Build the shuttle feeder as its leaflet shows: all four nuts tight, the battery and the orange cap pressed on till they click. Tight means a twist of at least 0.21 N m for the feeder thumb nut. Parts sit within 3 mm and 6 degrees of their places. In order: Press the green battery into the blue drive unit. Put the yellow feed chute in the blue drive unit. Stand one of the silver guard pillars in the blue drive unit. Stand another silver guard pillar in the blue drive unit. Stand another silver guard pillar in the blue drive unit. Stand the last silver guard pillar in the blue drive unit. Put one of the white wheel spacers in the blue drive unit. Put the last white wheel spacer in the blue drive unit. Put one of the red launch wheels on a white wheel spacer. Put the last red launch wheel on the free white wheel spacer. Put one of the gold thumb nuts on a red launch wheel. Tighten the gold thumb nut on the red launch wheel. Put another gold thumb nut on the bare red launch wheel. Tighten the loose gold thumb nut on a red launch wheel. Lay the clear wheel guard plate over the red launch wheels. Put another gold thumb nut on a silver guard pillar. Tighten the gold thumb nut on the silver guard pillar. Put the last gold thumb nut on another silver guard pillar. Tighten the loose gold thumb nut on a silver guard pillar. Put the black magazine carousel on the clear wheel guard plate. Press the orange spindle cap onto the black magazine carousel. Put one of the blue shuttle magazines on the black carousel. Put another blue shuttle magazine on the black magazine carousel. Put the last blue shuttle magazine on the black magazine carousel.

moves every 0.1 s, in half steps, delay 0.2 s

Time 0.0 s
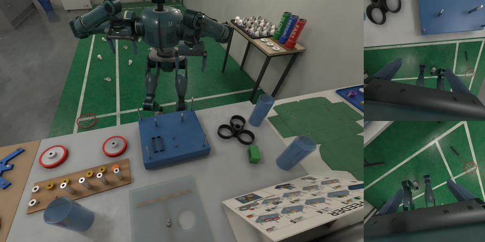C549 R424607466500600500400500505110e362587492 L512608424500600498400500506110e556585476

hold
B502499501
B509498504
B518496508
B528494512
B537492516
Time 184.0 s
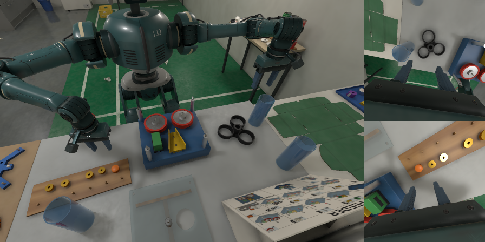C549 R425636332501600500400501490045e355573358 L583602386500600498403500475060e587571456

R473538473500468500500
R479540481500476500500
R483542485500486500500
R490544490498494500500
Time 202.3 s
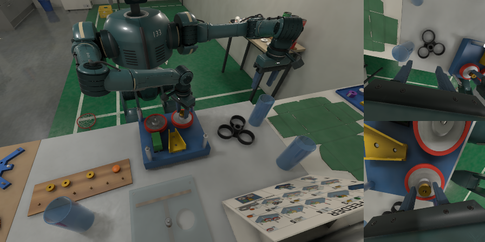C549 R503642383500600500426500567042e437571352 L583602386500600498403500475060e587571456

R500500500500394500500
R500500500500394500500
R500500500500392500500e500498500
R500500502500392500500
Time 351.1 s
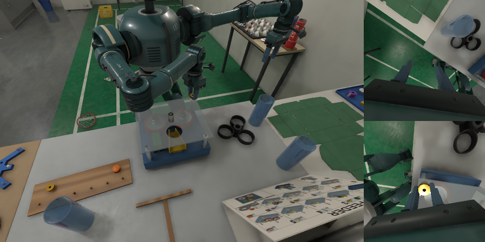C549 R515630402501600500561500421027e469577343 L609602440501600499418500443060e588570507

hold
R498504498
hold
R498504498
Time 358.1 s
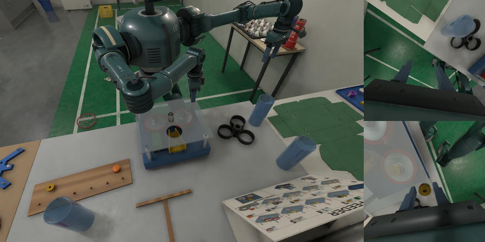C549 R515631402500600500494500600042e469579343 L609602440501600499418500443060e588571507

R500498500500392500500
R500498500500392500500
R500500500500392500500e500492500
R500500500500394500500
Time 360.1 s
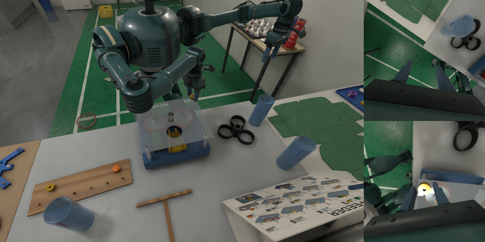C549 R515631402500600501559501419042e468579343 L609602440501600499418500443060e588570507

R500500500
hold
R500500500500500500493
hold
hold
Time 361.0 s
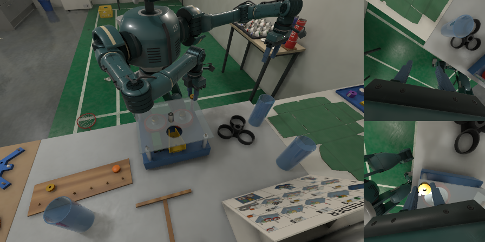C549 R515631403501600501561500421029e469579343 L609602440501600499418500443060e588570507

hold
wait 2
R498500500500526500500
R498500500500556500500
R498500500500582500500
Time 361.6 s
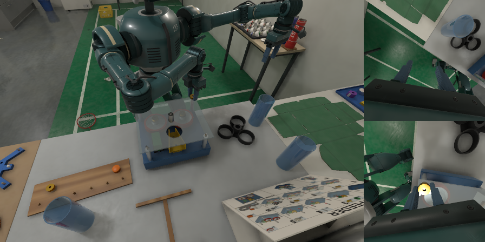C549 R515631403501600501561500421028e469579343 L609602440501600499418500443060e588570507

R498502500500600500500
R498502500500608502500
R500502500500608502500
R500502500500608500500
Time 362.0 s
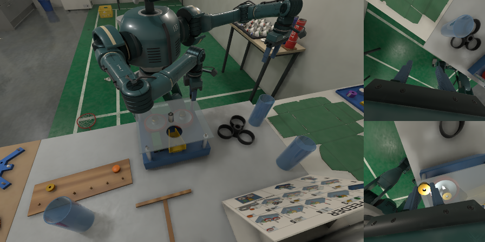C549 R515631403501600501512500401028e468579343 L609602440501600499418500443060e588570507

R498502500500610500500
R498502498500610500500e500494500
R498502498500610500500
R498502498500610500500
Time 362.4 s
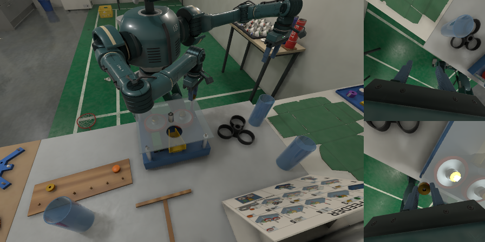C549 R515631403501600500438501421028e469579343 L609602440501600499418500443060e588570507

R498502498500610500500
R498502498500610502500
R496502498500608502500
R498502498500610500500
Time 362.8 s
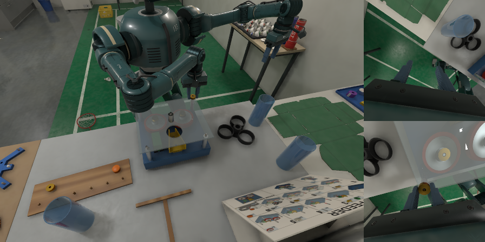C549 R516631402501600499401501489028e469578343 L609602440501600499418500443060e588570507

R498502498500610500500
R496502498500610500500
R496502500500610500500
R498502502500610500500
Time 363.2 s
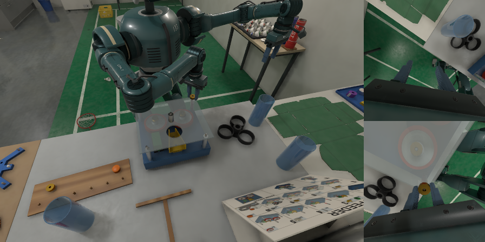C549 R516631402500600499422501563028e469578343 L609602440501600499418500443060e588570507

R498502502500608500504
R498502502500608500500
R498502500500610500500
R498502500500610500500
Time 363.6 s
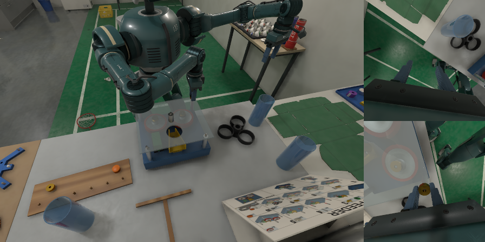C549 R515631402500600499481500598027e469579343 L609602440501600499418500443060e588570507

R498502500500610500500
R498502500500610500500
R498500500500608500500
R500500500500610500500
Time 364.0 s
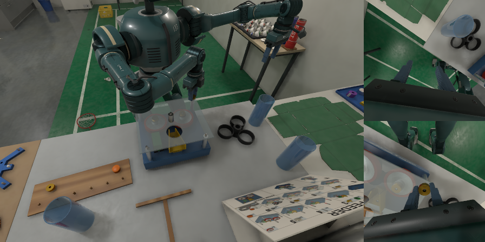C549 R515631402500600500564500577027e469579343 L609602440501600499418500443060e588570507

R500500500502608500500
R500500500502592500500e498494498
R498500500500572500500
R498500500500550500500
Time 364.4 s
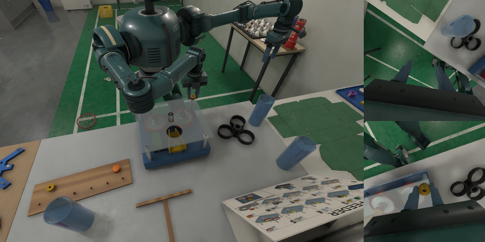C549 R515631403500600500600500509027e469579343 L609602440501600499418500443060e588570507

R498500500500530500500
R498500500500514500500
hold
hold
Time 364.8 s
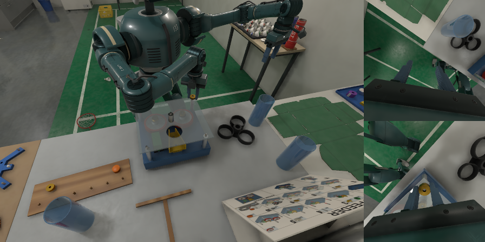C549 R515631403500600501596500471027e469578343 L609602440501600499418500443060e588571507

R498500500500500500515
hold
hold
hold
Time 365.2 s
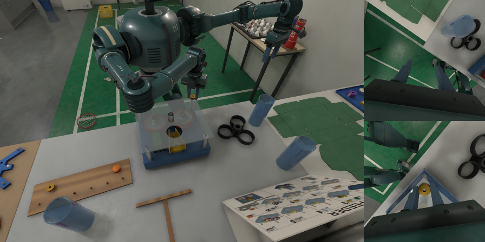C549 R515631403500600501595500467032e469578343 L609602440501600499418500443060e588571507

R500500500500492500500
R500500500500456500500
R500500500500416500500
R500500500500396500500
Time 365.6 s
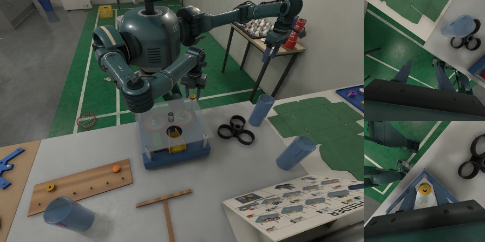C549 R515631403500600501595500469042e469578343 L609602440501600499418500443060e588571507

R500500500500394500500
R500502500500392500500
R500502500500392500500
R500500500500392500500
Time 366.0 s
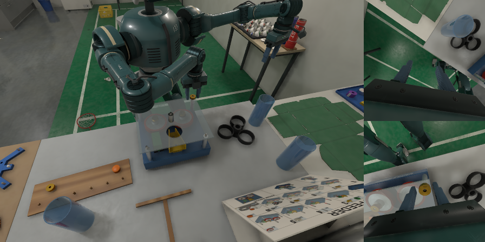C549 R515631403500600501594500535042e469579343 L609602440501600499418500443060e588571507

R500498498500392500500
R500498498500392500500
R500500498500392500500
R500500500500392500500
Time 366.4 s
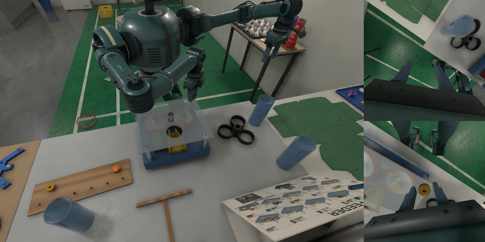C549 R515632402499600500542500591042e469579343 L609602440501600499418500443060e588571507

R500500500500392500500
R500500500500392500500
R502500500500394500500
R502500500500392500500
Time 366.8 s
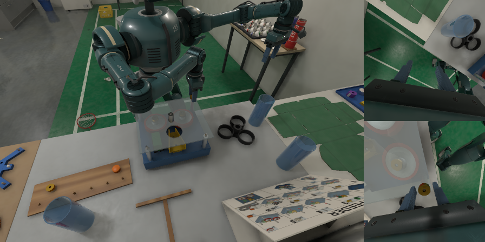C549 R515631402499600500465500594042e469579343 L609602440501600499418500443060e588571507

R500500500500392500500
R500500500500392500500
R500500500500392500500
R502500500500394500500
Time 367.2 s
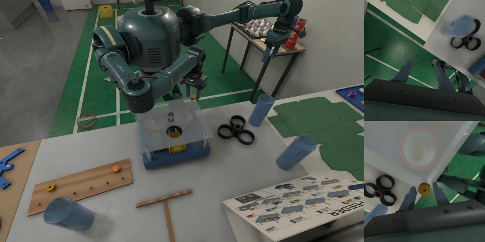C549 R515631402500600499410500543042e469579343 L609602440501600499418500443060e588571507

R502500502500394500500e500492500
R500500502500392500500
R500500500500392500500
R500500500500392500500
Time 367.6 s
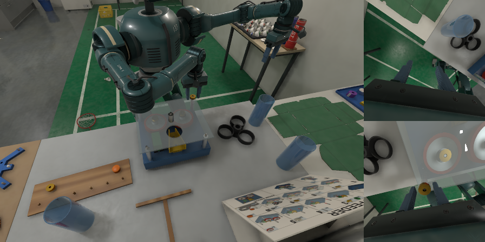C549 R516631402500600499406500467042e469579343 L609601440501600499418500443060e588570507

R500498500500394500500
R498500500500392500500
R498500500500392500500
R500500500500392500500
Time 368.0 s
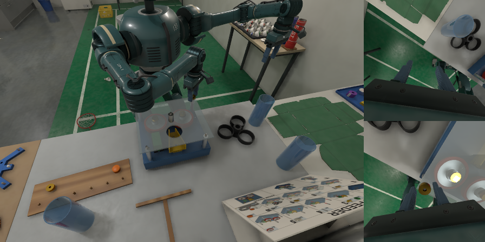C549 R516631403501600500456500410042e469578343 L609602440501600499418500443060e588570507

R500500500500396500500
R500500500500414500500
R500502500500436500500
R500502500500462500500
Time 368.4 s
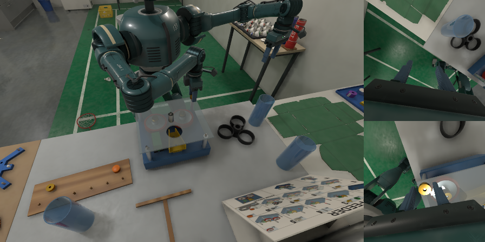C549 R515631403501600501531500405042e469578343 L609602440501600499418500443060e588570507

R500502500500480500500
R500500500500492500500
hold
hold
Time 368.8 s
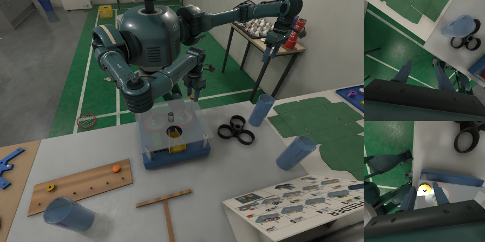C549 R515632403501600501560500420042e469578343 L609602440501600499418500443060e588570507

R502500500500500500493
hold
R500500500
R500500500500500500493
hold
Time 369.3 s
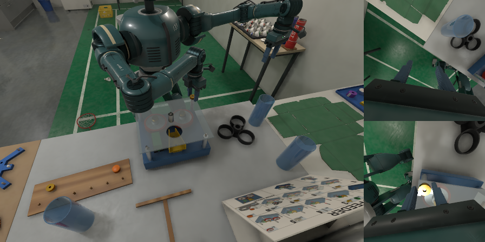C549 R515632403501600501561500421035e469578343 L609602440501600499418500443060e588570507

R498500500500500500493
hold
hold
hold
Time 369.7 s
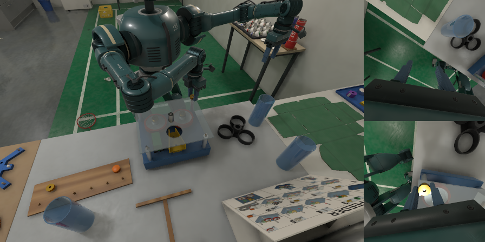C549 R515632403501600501561500421029e469578343 L609602440501600499418500443060e588570507

hold
R498500500500526500500
R498500500500556500500
R498500500500582502500
R498500500500598502500
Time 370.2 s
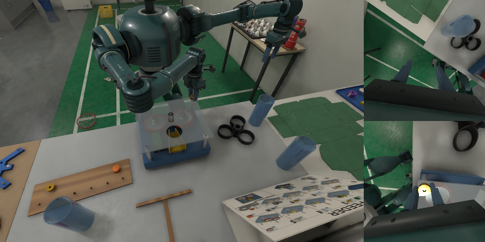C549 R515632403501600501551500414028e469578343 L609602440501600499418500443060e588570507

R498500500500608500500
R498500500500612500500
R498500502500612500500
R498500502500610502500
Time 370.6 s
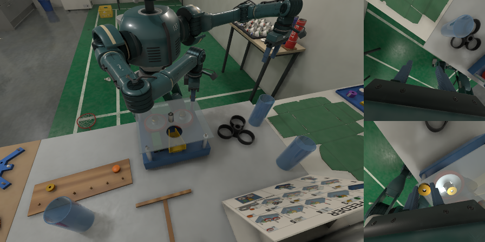C549 R516632403501600500483500401028e469578343 L609602440501600499418500443060e588570507

R496500502500610500500
R498498502500610500500
R498498500502610500500
R500500498502610500500
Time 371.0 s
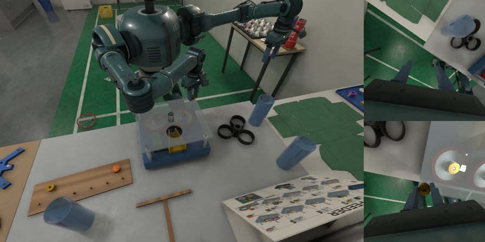C549 R516632402501600499424500435028e469579343 L609602440501600499418500443060e588570507

R500500498500610500500
R500500498500610500493e502494502
R498500498500610500504
R498500498500610500500
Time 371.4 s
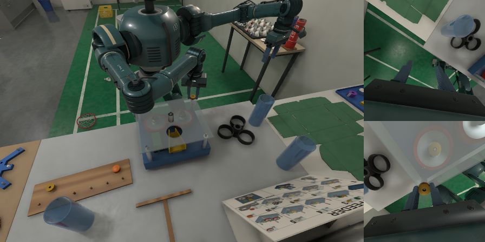C549 R516632402500600500402500519027e469579343 L609602440501600499418500443060e588570507

R498500498500608500500
R498500498500608502500
R496500498500610502500
R496500498500610500500
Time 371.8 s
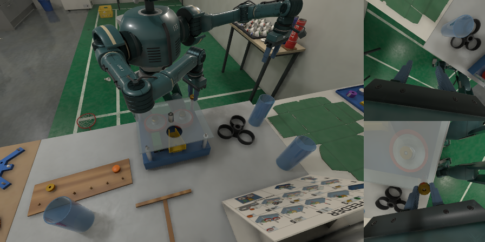C549 R516632402500600500444500583027e469579343 L609602440501600499418500443060e588570507

R496500498500608502500
R496500500500610502500
R496500500500610502500
R496500502500610500500
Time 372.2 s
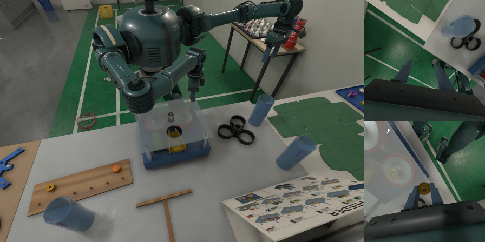C549 R515632402500600500520500598027e469579343 L609602440501600499418500443060e588570507

R496500502500608500500
R496500502500608502500
R496500502502610502500
R496500502502608500500
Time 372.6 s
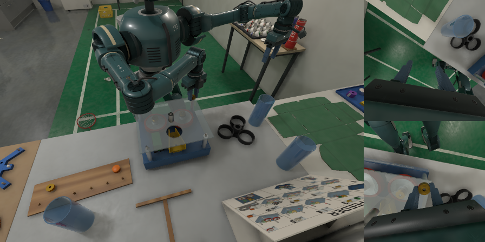C549 R515632402500600500584500555027e469580343 L609602440501600499418500443060e588570507

R496500502500592500500
R498500502500572500500e500496500
R498498502500548500500e500494500 Le500502500
R498498502502530500500e500494500
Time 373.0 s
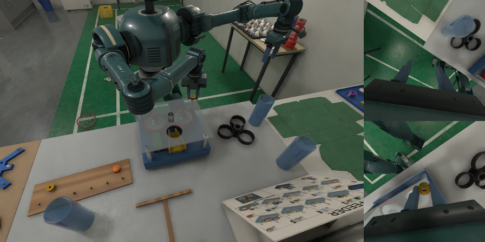C549 R515632402500600500599500487027e469580343 L609602440501600499418500443060e588570507

R498498502502514500500e498500500 Le502510496
hold
R498498502500500500500
hold
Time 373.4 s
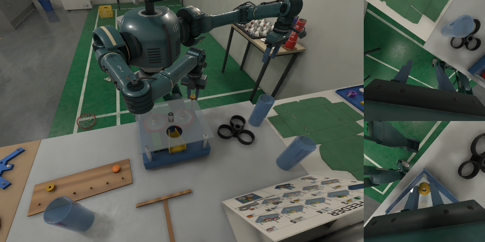C549 R515632402500600501595500468027e469579343 L609601440501600499418500443060e588571507

hold
R498498502500498500515
hold
hold
R500500500500500500500
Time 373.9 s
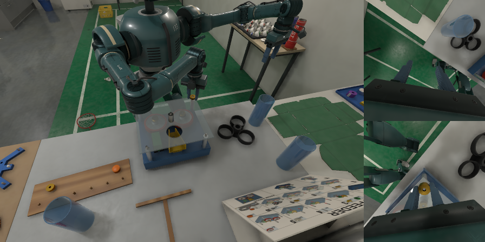C549 R515632402500600501595500467028e469579343 L609602440501600499418500443060e588571507

R500502500500494500500
R500500500500456500500
R500500500500416500500
R500500500500398500500
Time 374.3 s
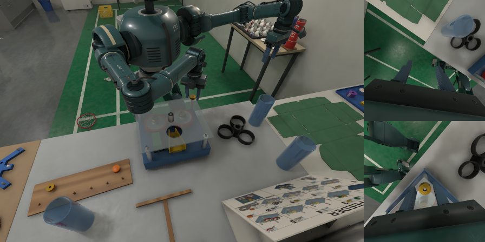C549 R515632403500600501595500469042e469579343 L609602440501600499418500443060e588571507

R500500500500394500500
R500500500500392500500
R502498500500392500500
R502500502500392500500
